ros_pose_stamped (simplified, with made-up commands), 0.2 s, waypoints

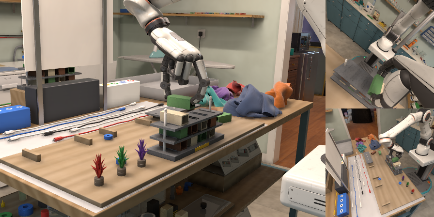R 525 91 1026, 1 0 -100, -99 -10 -1, 69, tips 21 21 176, 33 112 178, 9 112 178, -14 61 80, -31 59 72. Base. Camera -74 975 1233, 59 -78 -23, -79 -61 3
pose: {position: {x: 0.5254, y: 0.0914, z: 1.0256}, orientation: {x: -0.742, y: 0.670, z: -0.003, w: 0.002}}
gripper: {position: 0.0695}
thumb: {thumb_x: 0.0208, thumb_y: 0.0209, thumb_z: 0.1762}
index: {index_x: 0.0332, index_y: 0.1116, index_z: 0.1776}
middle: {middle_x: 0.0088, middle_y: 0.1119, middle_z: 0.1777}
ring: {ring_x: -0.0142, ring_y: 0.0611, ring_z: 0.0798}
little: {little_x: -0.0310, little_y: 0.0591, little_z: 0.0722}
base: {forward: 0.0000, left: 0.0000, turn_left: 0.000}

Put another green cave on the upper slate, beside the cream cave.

pose: {position: {x: 0.5246, y: 0.0908, z: 1.0259}, orientation: {x: -0.740, y: 0.672, z: -0.002, w: 0.005}}
gripper: {position: 0.0546}
thumb: {thumb_x: 0.0216, thumb_y: 0.0410, thumb_z: 0.1733}
index: {index_x: 0.0324, index_y: 0.1013, index_z: 0.1766}
middle: {middle_x: 0.0082, middle_y: 0.1014, middle_z: 0.1757}
ring: {ring_x: -0.0146, ring_y: 0.0608, ring_z: 0.0799}
little: {little_x: -0.0302, little_y: 0.0586, little_z: 0.0727}
